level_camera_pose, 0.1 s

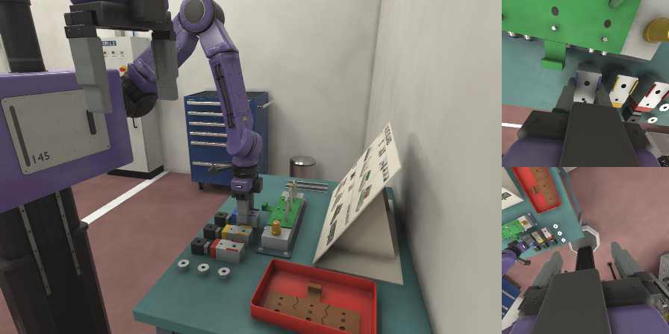R -137 44 369, 0 100 0, -47 0 -88, 94. L -21 425 752, 0 100 0, -30 0 -95, 38. Base. Camera 468, -1 35 94, 100 2 0
R466511342500600500453500412094 L495606438500600500470500405038 B500500500

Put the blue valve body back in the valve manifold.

R465511342500600500453500412094 L495596438500600500470500405032
